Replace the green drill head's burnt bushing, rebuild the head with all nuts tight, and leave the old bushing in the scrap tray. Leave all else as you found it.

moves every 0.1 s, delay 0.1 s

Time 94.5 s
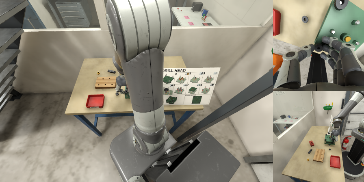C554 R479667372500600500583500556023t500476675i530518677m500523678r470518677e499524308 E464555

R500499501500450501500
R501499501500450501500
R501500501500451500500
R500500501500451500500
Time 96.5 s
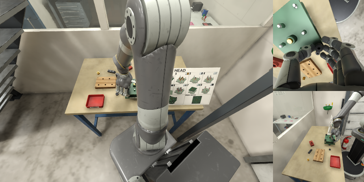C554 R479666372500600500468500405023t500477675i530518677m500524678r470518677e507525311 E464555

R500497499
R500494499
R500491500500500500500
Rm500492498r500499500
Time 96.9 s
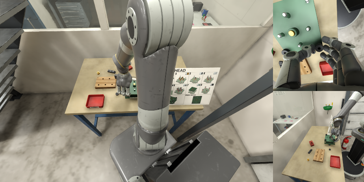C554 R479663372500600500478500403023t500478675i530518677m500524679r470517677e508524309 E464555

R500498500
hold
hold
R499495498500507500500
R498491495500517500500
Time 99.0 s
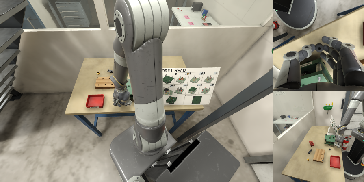C554 R473690356498600500409498542023t500478675i530517677m500524679r470517677e498530324 E464555

R500509500501500500500t500504499m500494498e495505508
Rt500501500m500499500
Rt500499500i500501500m500501500r500501500
Rt500497500i500503500m500502500r500503500
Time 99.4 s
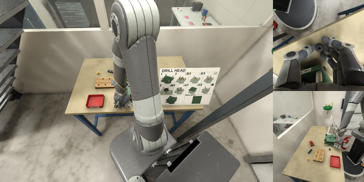C554 R473692356498600501409498542024t500477676i530517677m500525679r470517677e497532326 E464555

Rt500496500i500505500m500503500r500504500
Rt500495500i500505500m500504500r500505500
Rm500502500
Rt500496500
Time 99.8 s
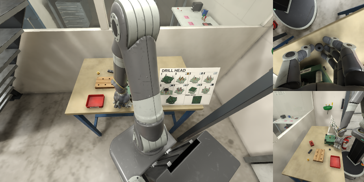C554 R473692356498600501409498542032t500474676i530522677m500529679r470521677e497531326 E464555

R500498500m500499500
R500491500
R500481500t500501500i500502501m500498500r500503501
R501467500t500501500m500498499
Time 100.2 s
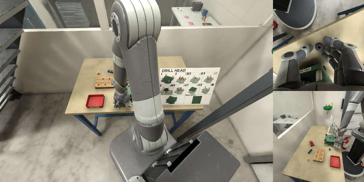C554 R473689356498600501409498542034t500471676i530523677m500528679r470522677e499529322 E464555

R501457500500502500500i500502501r500503501
R500452503499506500500i500502500
R500455509499513500500
R501468519499527500500i500501500r500501500
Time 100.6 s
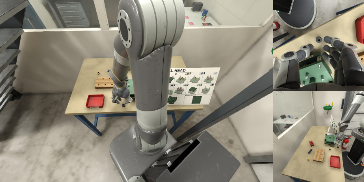C554 R473668358498600502414498551031t500472676i530525678m500526678r470525678e506522303 E464555

R503480527499540500500
R503487533499549499500
R503491534499553499500
R503493535499553500500
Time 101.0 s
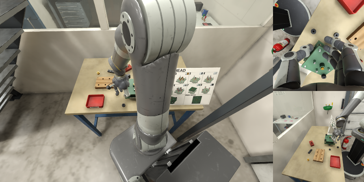C554 R474661371500600501468499595031t500472676i530526678m500526678r470526678e505523306 E464555

R504494536500554500500
R504496536500554500500
R503497535500554500500
R504499535500554500500
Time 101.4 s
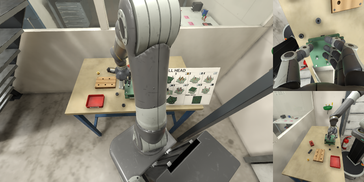C554 R476659385500600500539500592031t500472676i530526678m500526678r470526678e502526316 E464555

R504501535501552500500
R503504532501548500500
R502507526501540500500
R502513517501526500500
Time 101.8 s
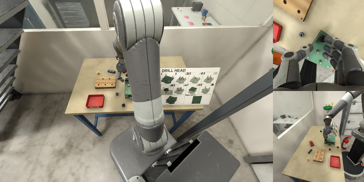C554 R477661401500600499594500533031t500472676i530526678m500526678r470526678e497531325 E464555

R502516509501513500500
R500514503501505500500
R499509501
R500505499500500500500
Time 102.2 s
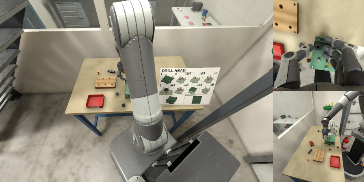C554 R477666403500600500598500521031t500472676i530526678m500526678r470526678e495534330 E464555

Rt500505500i500496500m500495500r500495500
hold
R500500500500493500500i500496500m500495500r500495500
R500500500500472500500t500499500i500496500m500496500r500496500e510500502
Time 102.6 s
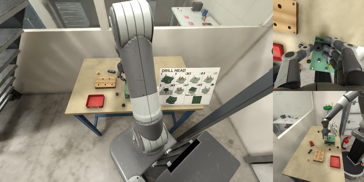C554 R477667403500600500598500522025t500474676i530523678m500523678r470522678e495534330 E464555

R500500500500453500500t500505498i500499499m500497499r500498499
R501500500500446500500t500512496i500496499m500493498r500495498
R500500500500446500500t500520493i500493498m500491497r500492497
R500500500500446500500t500519493i500493498m500490497
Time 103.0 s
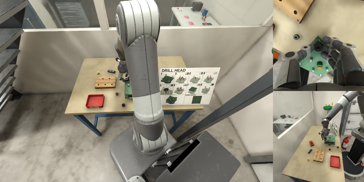C554 R477667403500600500561500579023t500476675i530520677m500522678r470518677e501534331 E464555

R501500501500446501500t500518493i500494498m500488496r500494498
R501500502500445501500t500516494m500486496
R501500502500445500500t500514495i500499500r500499500
R500500502500446500500t500512496i500501501m500487497r500501501e515502506
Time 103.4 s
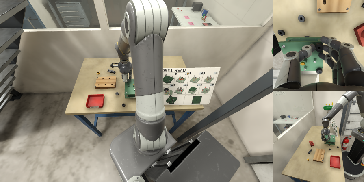C554 R477667403500600500481500598022t500478675i530513675m500524678r470511675e506534333 E464555

R500500502500446500500t500511496m500488496r500502501
R500500502500446500500t500510497i500502501m500490497r500502501
R499500502500446500500t500509497m500491497r500502501
R499500502500446500500t500508498i500502501r500502501
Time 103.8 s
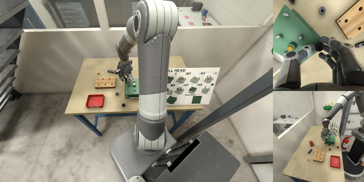C554 R478667403500600500415500552022t500478675i530514676m500523679r470513676e512535335 E464555

R499500501500446500500t500507498i500502501r500502501
R499500501500446499500m500492498r500502501
R499500501500445499500t500506498i500502500m500493498
R499501500499445500500t500505498i500502500r500502500e517506507
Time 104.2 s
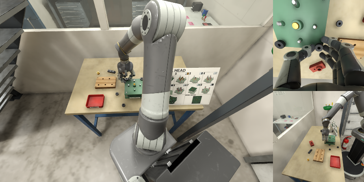C554 R478667403500600501404500472023t500477676i530516677m500523679r470515677e517536337 E464555

R499501500499446500500i500502500
R500500500500447500500
R500500499500453500500t500504499m500494499
R500501499500473500500t500501500i500499500m500498500
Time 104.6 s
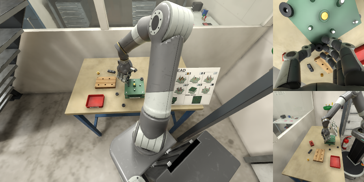C554 R478667403500600500463500407023t500477676i530518677m500523679r470516677e524539339 E464555

R500501500t500499500i500501500m500501500
Rt500498500i500502500m500502500r500502500
Rt500496500i500504500m500504500r500504500
Rt500496500i500504500m500504500r500504500
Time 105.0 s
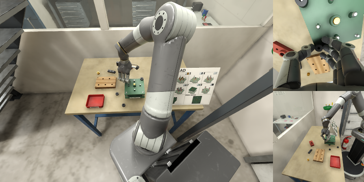C554 R477667403500600500469500405026t500475676i530519677m500525679r470517677e525539339 E464555

R500500500500500500500m500504500r500503500
Rm500504500
R500500500500505500500m500504500
R500500500500525500500
